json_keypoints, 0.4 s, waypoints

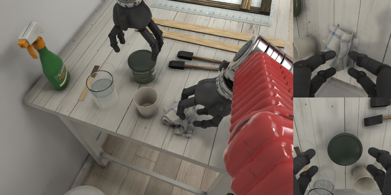R 727 -217 123, 0 0 -100, -100 0 0, 97, tips 18 -57 147, 18 56 147, -18 57 147, -18 -57 147. L 529 -97 57, 40 2 -92, -92 -3 -40, 24, tips 18 20 147, 18 -19 147, -18 -19 146, -18 19 147. Camera 495 198 561, 27 -50 -82, -93 -37 -8
{"right": {"points": [727.7, -216.5, 243.3, 786.0, -216.8, 123.2, 669.0, -216.9, 123.4], "thumb": [18.4, -56.8, 147.1], "index": [18.4, 56.2, 147.0], "middle": [-18.4, 57.0, 147.0], "ring": [-18.4, -56.9, 147.0]}, "left": {"points": [480.6, -99.1, 167.0, 508.5, -97.9, 48.2, 548.7, -96.4, 65.8], "thumb": [18.3, 20.4, 146.7], "index": [18.4, -19.5, 146.7], "middle": [-18.4, -19.4, 146.4], "ring": [-18.4, 19.2, 146.9]}}

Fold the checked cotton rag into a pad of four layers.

{"right": {"points": [727.9, -216.5, 243.0, 786.3, -216.8, 122.9, 668.8, -216.9, 123.1], "thumb": [18.4, -57.0, 147.1], "index": [18.4, 56.6, 147.0], "middle": [-18.4, 57.4, 147.0], "ring": [-18.4, -57.3, 146.9]}, "left": {"points": [482.5, -97.0, 144.8, 510.6, -95.3, 22.5, 574.2, -91.9, 59.3], "thumb": [18.3, 34.8, 146.7], "index": [18.4, -34.6, 146.6], "middle": [-18.4, -35.1, 146.5], "ring": [-18.4, 34.8, 146.9]}}
